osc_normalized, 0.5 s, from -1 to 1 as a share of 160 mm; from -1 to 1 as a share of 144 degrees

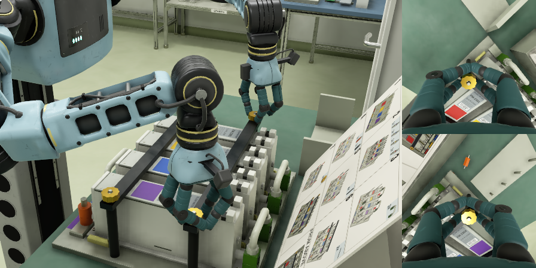R 514 -339 154, 6 -6 -100, -69 -73 0, 0, tips 19 -8 126, 19 2 124, -19 19 130, -19 -19 130. L 513 63 154, 6 6 -100, 71 -71 0, 0, tips 19 8 126, 19 -2 124, -19 -19 130, -19 18 130. Base. Camera 710 -896 636, -29 82 -49, 94 35 3

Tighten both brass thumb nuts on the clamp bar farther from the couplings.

[0.018, 0.030, 0.001, 0.000, 0.000, 0.124, 0.28, 0.000, -0.140, 0.042, 0.000, 0.192, 0.065, 0.000, 0.214, 0.082, 0.000, -0.209, 0.082, -0.027, 0.020, 0.003, 0.002, -0.001, 0.122, 0.28, 0.000, 0.135, 0.042, 0.000, -0.191, 0.067, 0.000, -0.210, 0.082, 0.000, 0.218, 0.080, 0.000, 0.000, 0.000]
